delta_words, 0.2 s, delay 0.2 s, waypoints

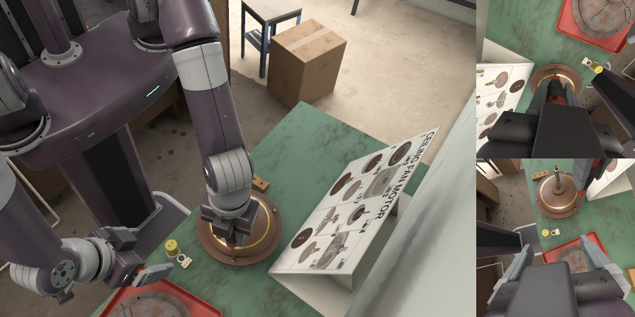R -174 660 272, 39 82 42, 73 0 -68, 94. L -15 666 312, 0 100 0, -94 0 35, 33. Base. Camera 865, 0 80 60, 100 0 0

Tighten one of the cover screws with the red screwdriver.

R right 0 tipaway 0 L left 3 down 1 away 4 cw 37 close 10 B500499500
